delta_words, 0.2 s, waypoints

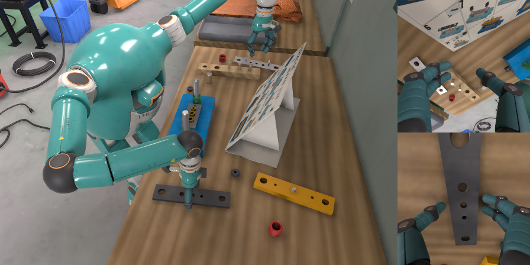R -31 766 486, 0 100 0, 13 0 99, 65, tips 0 -41 141, 12 40 142, -12 40 142. L 233 570 1023, 0 100 0, -83 0 -56, 45, tips 0 31 145, 12 -30 146, -12 -31 146. Base. Camera 784, -1 71 70, 100 1 0

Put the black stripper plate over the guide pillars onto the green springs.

R down 6 tipaway 0 open 1t500500500i500500500m500500499 L right 0 close 1t500500500i500500500 B500500500
